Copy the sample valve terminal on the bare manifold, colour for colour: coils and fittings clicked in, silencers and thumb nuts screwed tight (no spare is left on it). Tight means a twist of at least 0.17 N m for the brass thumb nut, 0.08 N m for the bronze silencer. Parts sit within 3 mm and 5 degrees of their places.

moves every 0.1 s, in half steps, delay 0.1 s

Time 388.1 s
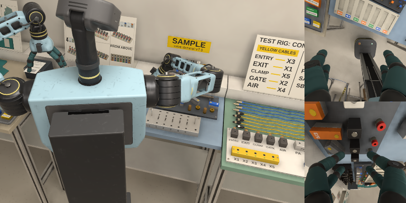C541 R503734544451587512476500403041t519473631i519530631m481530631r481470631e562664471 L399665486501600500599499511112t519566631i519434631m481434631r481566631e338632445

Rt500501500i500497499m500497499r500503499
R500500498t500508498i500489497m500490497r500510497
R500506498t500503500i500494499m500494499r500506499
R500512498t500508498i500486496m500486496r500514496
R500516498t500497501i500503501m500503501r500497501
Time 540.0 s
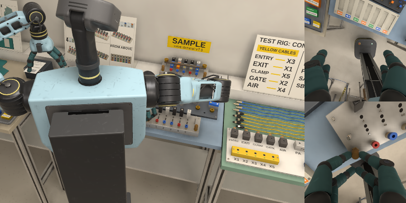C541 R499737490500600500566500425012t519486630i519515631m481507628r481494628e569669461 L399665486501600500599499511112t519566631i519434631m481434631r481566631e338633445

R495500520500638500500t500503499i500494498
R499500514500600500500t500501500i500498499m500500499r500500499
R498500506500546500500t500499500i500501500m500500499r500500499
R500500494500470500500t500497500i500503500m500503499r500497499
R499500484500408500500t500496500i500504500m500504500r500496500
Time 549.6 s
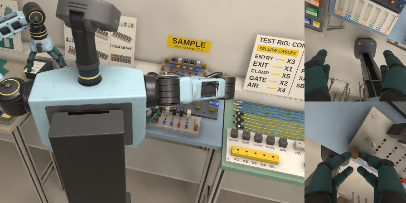C541 R503738488500600500597500523013t518485631i519514631m481510629r481490629e572664459 L398665486501600500599499511112t519566631i519434631m481434631r481566631e338633445

R478498507502646500500t501510497i500487495m500493498r500506498
R479498511500646502500t501509497i500488495m500494498
R483500515500646502500t501507498i500489496m500497499r500503499e485518511
R487500517502646500500t500505498i500492497m500499500r500501500
R491500519502646500500t500503499i500494498m500502501r500498501
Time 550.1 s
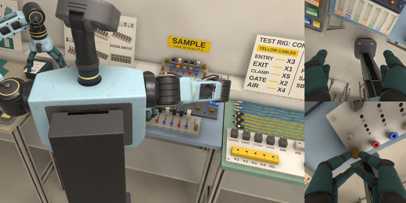C541 R499738490500600500566500425012t519487631i519515631m481506628r481493628e569669461 L398665486501600500599499511112t519566631i519434631m481434631r481566631e338633445

R495500518500640500500t500502500i500496499
R499500514500600500500t500501500i500498500m500500499r500500499
R500500504500546500500t500499500i500501500
R500500492500470500500t500497500i500503500m500502500r500498500
R501498484500408500500t500496499i500505499m500504500r500496500
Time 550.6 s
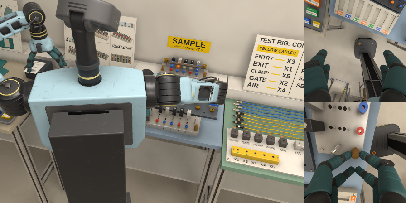C541 R498738494500600500487500401014t518485631i519516631m481507628r481492628e567672462 L398665486501600500599499511112t519566631i519434631m481434631r481566631e338633445

R505498480500370500500
R509498477500358500500t500498500i500502500m500507501r500495501
R513498479500354500500m500507502r500494502
R517498481500354500500m500507502r500494502
R519498485500354500500m500505502r500495502
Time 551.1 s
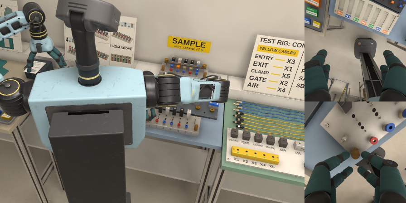C541 R499738490500600500566500425023t518481631i519520631m481514629r481486629e569669461 L398665486501600500599499511112t519566631i519434631m481434631r481566631e338633445

R523500489500354500500m500504501e516472493
R524498497500354500500r500498501e514470495
R522498501500362500500
R516498501500402500500r500499500
hold
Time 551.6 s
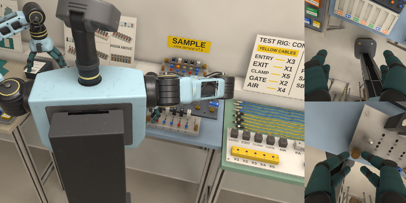C541 R503737488500600500597500524023t518481631i519520631m481519631r481481631e572663459 L398665486501600500599499511112t519566631i519434631m481434631r481566631e338633445

hold
hold
hold
R500500498500498500500t500505500i500495500m500496500r500505500
R500500498500504500500
R494500496500540500500i500495500m500496500
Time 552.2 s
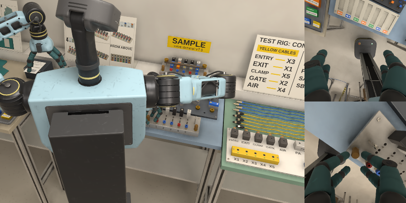C541 R504737488500600500590500545021t518482631i519519631m481519631r481481631e572663459 L398665486501600500599499511112t519566631i519434631m481434631r481566631e338633445

R488500495500582500500t500503499i500495499m500495499r500505499
R482500495500614500500t500508497i500488496m500489496r500511496
R480500499500624500500t500512495i500482492m500484493r500516492
R480500503500628500500t500509496i500485494m500489495r500511495
R482500505500628500500t500509497i500487495m500495498r500505498
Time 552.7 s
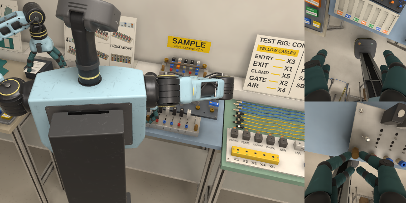C541 R502738488500600500599500489012t518486631i519514631m481507628r481493628e571665460 L398665486501600500599499511112t519566631i519434631m481434631r481566631e338633445

R485500509500628500500t500507498i500489496m500498500r500502500
R485500511500628500500i500490496r500502500
R489500515502628500500t500506498i500491497m500499500r500501500e487514509
R493500516502620500500t500504499i500494498m500499500r500501500
R497500512502586500500t500502500i500498500m500500499r500500499
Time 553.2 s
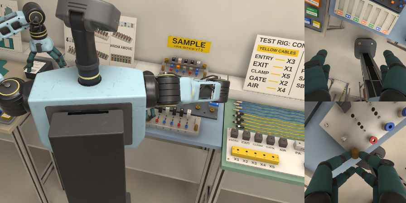C541 R498738491500600500548500412012t518486631i519514631m481507628r481494628e568670461 L398665486501600500599499511112t519566631i519434631m481434631r481566631e338633445

R498500504500540500500t500499500i500501500m500501500r500499500
R502500494500474500500t500497500i500503500m500503500r500497500
R503500486500420500500t500495499i500504499m500504500r500496500
R509500481500386500500m500504500
R511498481500376500500t500498500i500502500m500506501r500494501
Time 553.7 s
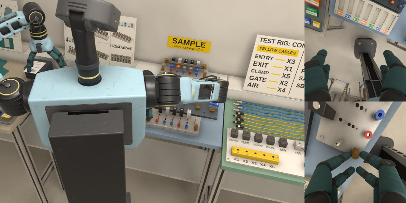C541 R498738492500600500532500405018t518483631i519517631m481510628r481491628e567670461 L398666486501600500599499511112t519566631i519434631m481434631r481566631e338633445

R515498485500374500500m500506502r500493502
R517498487500372500500m500506502r500493502
R519498491500372500500m500505502r500495502
R520498493500372500500t501500500r500496501
R520500497498372500500
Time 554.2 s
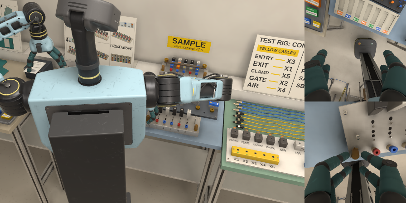C541 R501738489500600500596500471023t518481631i519519631m481517630r481483630e570666460 L398665486501600500599499511112t519566631i519434631m481434631r481566631e338633445

R516500501500380500500
R512500501500416500500
R506498502500456500500
hold
hold
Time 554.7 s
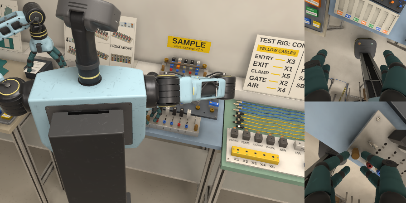C541 R504738488500600500590500543023t519481631i519519631m481519631r481481631e572663459 L398665486501600500599499511112t519566631i519434631m481434631r481566631e338633445

hold
hold
R502500496t500504500i500495500m500495500r500504500
hold
Rt500504500i500495500m500495500r500504500
R500498498t500504500i500495500m500495500r500504500
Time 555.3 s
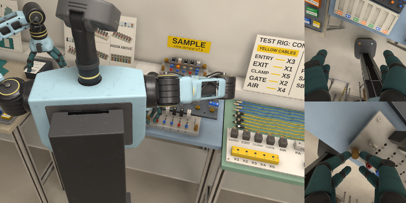C541 R504738488500600500590500544016t519484631i519516631m481515631r481484631e572663458 L398665486501600500599499511112t519566631i519434631m481434631r481566631e338633445

Rt500499500i500499500m500495500r500504500
Rm500495500r500504500
Ri500500499m500495500r500504500
Rm500495500r500504500
Rm500495500r500504500
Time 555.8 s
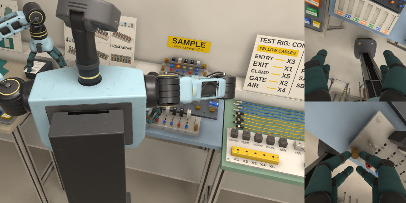C541 R504738488500600500590500544017t519483631i519516631m481509631r481489631e572663458 L399665486501600500599499511112t519566631i519434631m481434631r481566631e338633445

Rr500504500
R498500498500506500500r500504500
R494500496500540500500r500503500
R488500495500578500500t500510497i500484494m500485492r500514493e492508508
R484498495502604500500t500519491i500471484m500471481r500527482e491510511
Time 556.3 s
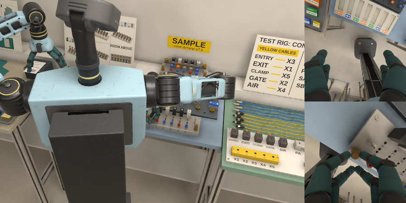C541 R504738488500600499594500533016t519484631i519516631m481506632r481492631e572664459 L399665486501600500599499511112t519566631i519434631m481434631r481566631e338633445

R482498497502614500500t500525486i500463475m500463470r500535472
R482496501500618500500i500464476m500465472
R484496503500620500500i500464476m500464472
R484496507500618500500r500534474
R487496509502616500500
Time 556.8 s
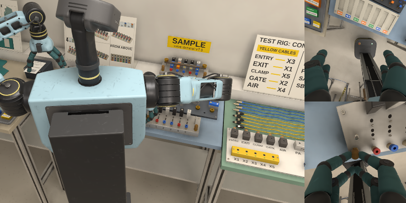C541 R500738489500600500586500450010t519487630i519513630m481504631r481494630e570667460 L398665486501600500599499511112t519566631i519434631m481434631r481566631e338633445

R489496511502604500500
R492496508502590500500
R494498508502574500500
R496498506500558500500
R498498504500536500500
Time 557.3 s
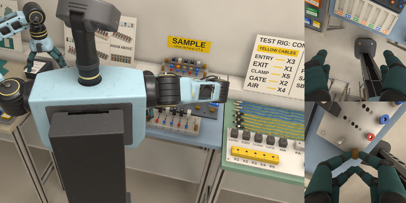C541 R498738492500600500533500406010t519487629i519513630m481504631r481494630e568670461 L398665486501600500599499511112t519566631i519434631m481434631r481566631e338633445

R500498500500518500500
hold
hold
hold
R500496500502518500500
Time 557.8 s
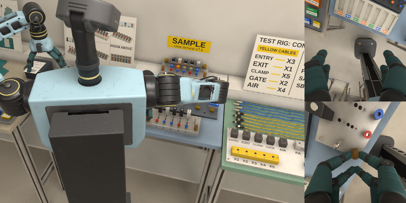C541 R498738492500600500522500402010t519487629i519513630m481504631r481494630e567671461 L398666486501600500599499511112t519566631i519434631m481434631r481566631e338633445

R498496502502536500500
R498496502500534500500
hold
hold
hold
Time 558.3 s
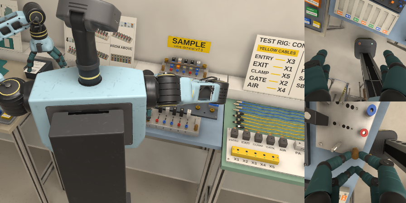C541 R498738493499600500505500400010t519487630i519513630m481504631r481494630e567672461 L399665486501600500599499511112t519566631i519434631m481434631r481566631e338633445

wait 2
R500496500502520498500
R498496504502536498500
R498496504500534498500e496498506
R498496502500520500500
hold
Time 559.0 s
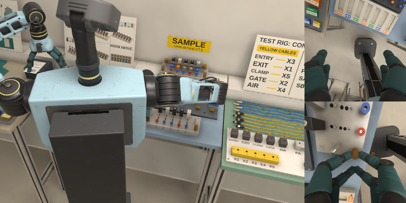C541 R498738494500600500490500400010t519487630i519513630m481504631r481494630e567672461 L399665486501600500599499511112t519566631i519434631m481434631r481566631e338633445

hold
hold
R500496498t500518492i500471483m500471480r500527482
R500496498500494500500t500506498i500489496m500489495r500510495
R500496492500458500500t500499500i500501500m500501500r500499500
R501496486502416500500t500497500i500503500m500503500r500497500
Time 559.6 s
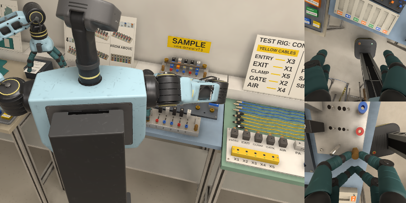C541 R498738494500600500488500401011t519486630i519514630m481504631r481494630e567671461 L399665486501600500599499511112t519566631i519434631m481434631r481566631e338633445

R505498480502384498500t500495500i500504500m500505500r500496500
R509500477500374498500t500493500i500506499m500513499r500490500
R511500479500370498500t500496501i500505500m500512500
R513500483500378500500t500500501i500501500r500492500
R509500487500412500500
